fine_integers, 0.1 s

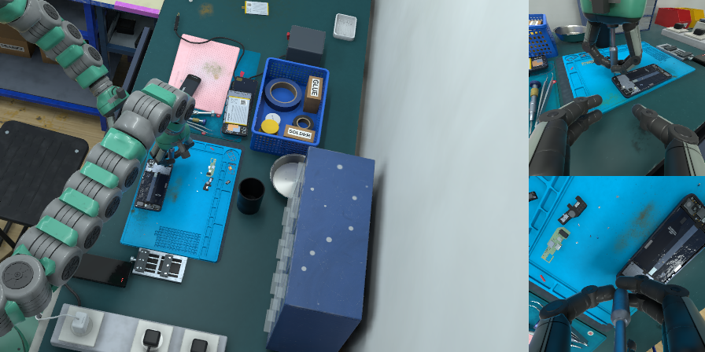R 684 190 40, 0 0 -100, -96 -27 0, 0, tips 0 -10 129, 12 7 131, -12 9 131. L 611 279 51, 47 -72 -52, -84 -54 0, 40, tips 0 29 145, 12 -28 146, -12 -28 147. Camera 455 -762 1531, 26 48 -84, 95 -29 13
68409,19045,3955,-25069,18918,87,46,0,-981,12918,1151,662,13083,-1152,887,13063,61091,27927,5125,20968,-11454,11889,3980,0,2899,14515,1152,-2793,14648,-1151,-2788,14660

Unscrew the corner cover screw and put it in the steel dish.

68241,19180,3755,-27464,15251,88,32,0,-789,12794,1151,460,12936,-1151,595,12861,61090,27940,5125,20967,-11453,11890,3998,0,2910,14512,1151,-2805,14642,-1152,-2799,14654
